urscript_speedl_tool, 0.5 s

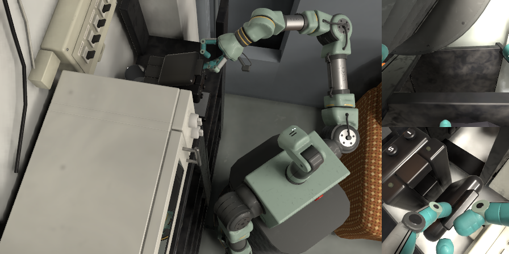R -31 1075 609, -80 53 -29, -50 -85 -18, 9, tips 0 0 147, 16 9 109, -17 9 108. L 29 2015 121, -8 99 9, 25 11 -96, 142, tips 0 82 147, 71 -41 147, -71 -41 147. Camera 2484, -7 94 34, 100 7 0

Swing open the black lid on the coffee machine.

speedl(in_tool([-0.006, 0.023, -0.001, 0.00, 0.00, 0.00]), a=5) # right
rq_move(236) # right
set_thumb([0.000, 0.000, 0.000]) # right
set_index([0.000, 0.000, 0.000]) # right
set_middle([0.000, 0.000, 0.000]) # right
speedl(in_tool([0.000, 0.000, 0.000, 0.00, 0.00, 0.00]), a=5) # left
rq_move(0) # left
set_thumb([0.000, 0.000, 0.000]) # left
set_index([0.000, 0.000, 0.000]) # left
set_middle([0.000, 0.000, 0.000]) # left
